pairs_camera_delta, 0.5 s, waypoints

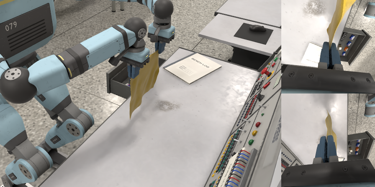R -25 -75 1093, -4 79 61, -86 -34 38, 3. L 79 -183 1240, -3 79 61, -86 -33 38, 3. Camera 1021, 3 -79 -61

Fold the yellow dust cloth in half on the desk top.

R: position x=+1 y=+2 z=+0 grip=+2 | L: position x=+1 y=+1 z=+1 rotation rx=+0.2 ry=-0.1 rz=+0.1 grip=+2
